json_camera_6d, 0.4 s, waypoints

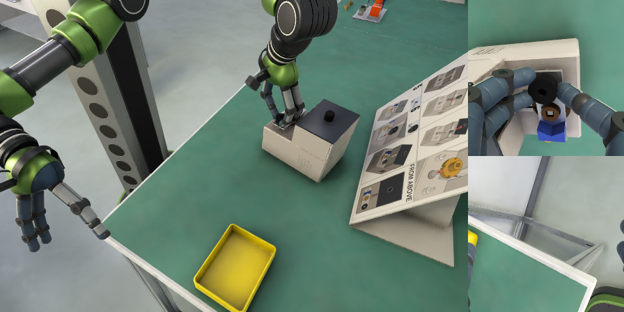R -275 131 458, 31 92 25, -91 21 36, 126, tips 0 -75 146, 12 74 147, -12 74 147. L 107 -91 636, 15 75 65, -56 -47 68, 18, tips 0 17 144, 12 -18 146, -12 -18 146. Base. Camera 522, 0 -67 -74
{"right": {"position": [-0.275, 0.131, 0.458], "rotation": [-0.280, 0.335, -0.900, -0.910, 0.207, 0.360], "gripper": 0.126, "thumb": [0.000, -0.075, 0.146], "index": [0.012, 0.074, 0.147], "middle": [-0.012, 0.074, 0.147]}, "left": {"position": [0.107, -0.091, 0.636], "rotation": [-0.814, 0.462, -0.352, -0.562, -0.474, 0.678], "gripper": 0.018, "thumb": [0.000, 0.017, 0.144], "index": [0.012, -0.018, 0.146], "middle": [-0.012, -0.018, 0.146]}, "base": [0.000, 0.000, 0.000]}

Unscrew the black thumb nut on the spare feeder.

{"right": {"position": [-0.275, 0.131, 0.458], "rotation": [-0.280, 0.334, -0.900, -0.910, 0.207, 0.360], "gripper": 0.126, "thumb": [0.000, -0.075, 0.146], "index": [0.012, 0.074, 0.147], "middle": [-0.012, 0.074, 0.147]}, "left": {"position": [0.107, -0.090, 0.633], "rotation": [-0.019, 0.646, -0.763, -0.990, 0.093, 0.103], "gripper": 0.003, "thumb": [0.000, 0.011, 0.143], "index": [0.012, -0.012, 0.144], "middle": [-0.012, -0.012, 0.144]}, "base": [0.000, 0.000, 0.000]}
